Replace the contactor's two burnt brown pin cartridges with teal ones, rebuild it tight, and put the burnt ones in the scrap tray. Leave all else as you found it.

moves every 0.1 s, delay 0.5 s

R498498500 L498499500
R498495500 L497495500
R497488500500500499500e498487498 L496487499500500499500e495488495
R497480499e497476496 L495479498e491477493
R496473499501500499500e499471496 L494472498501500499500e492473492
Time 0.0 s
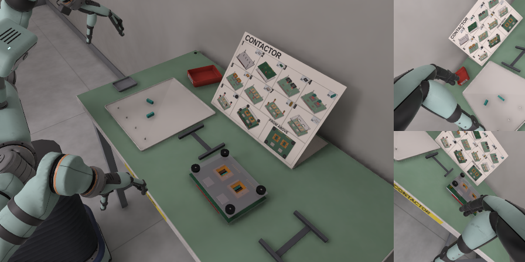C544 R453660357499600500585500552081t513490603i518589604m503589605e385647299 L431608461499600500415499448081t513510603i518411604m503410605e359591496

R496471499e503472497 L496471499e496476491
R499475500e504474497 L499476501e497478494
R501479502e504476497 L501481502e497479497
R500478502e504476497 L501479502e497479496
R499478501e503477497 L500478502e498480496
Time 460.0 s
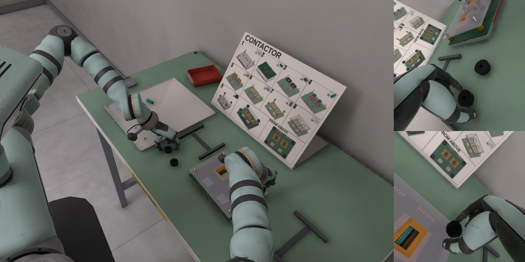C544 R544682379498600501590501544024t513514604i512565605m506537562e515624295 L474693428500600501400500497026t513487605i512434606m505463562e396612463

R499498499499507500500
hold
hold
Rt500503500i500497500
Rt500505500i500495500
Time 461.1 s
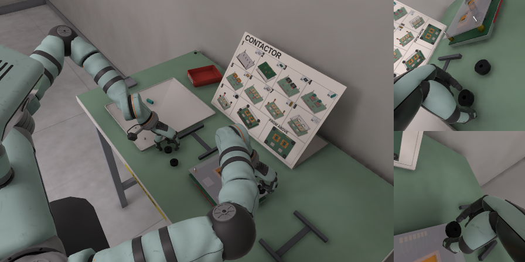C544 R544682380499600500595501469019t513517604i512562605m506537562e511619315 L474693428500600501400500497026t513487605i512434606m505463562e396613464

Rt501510498i502489497m500500497
Rt501513497i502486496
R499498499500499500500m500500497
R499498499500490500500i501488497m500500497
R499498499500480500500t500507498i500493498
R499499498501469500500t500506499i500494499m500500497
R499499498501461500500
R499498498501458500500t500507499i502492499m500500498
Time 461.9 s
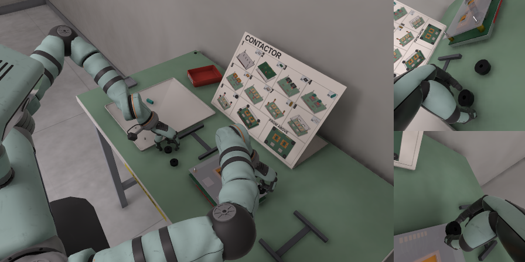C544 R544682380499600500595501469013t513521604i513556605m506537560e511619315 L474693428500600501400500497026t513487605i512434606m505463562e396613464

R499498499501457500500t500508498i502490497m500500498
R499499499500458500500t500509498i502489497
R499499498500458501500t500510497i502488496m500501498e500508478
R499499498501457501500t500511497i502487496e500508484
R499499498501457500500t499511497i502486496
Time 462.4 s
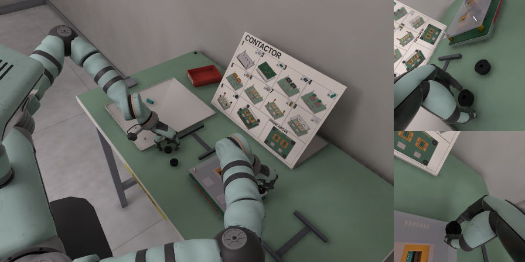C544 R544682379499600500598501521012t514522604i512557605m506537556e515623299 L474693428500600501400500497026t513487605i512434606m505463562e396613464

R499499499501457501500
R499499499501457501500
R499499499501458501500i502485496
R499499499500458501500
R499499499500457500500
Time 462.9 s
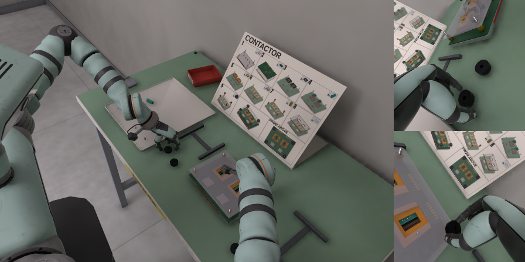C544 R544682379499600499558501581012t514523604i513557605m506538553e515627289 L474693428500600501400500497026t513487605i512434606m505463562e396612464

R499498499501459500500
R498498499501467500500
R498499499500478500500
R499498498499489500500
hold
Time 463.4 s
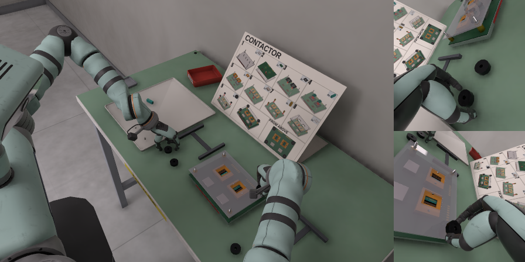C544 R544682380499600499481501598011t514523604i512557605m506538553e515636294 L474693428500600501400500497026t513487605i512434606m505463562e396612464

hold
R499499498500500499500t500508498i502489497
Rt500503499i501496499
Rt500499500i500501500
Rt500499500i500501500
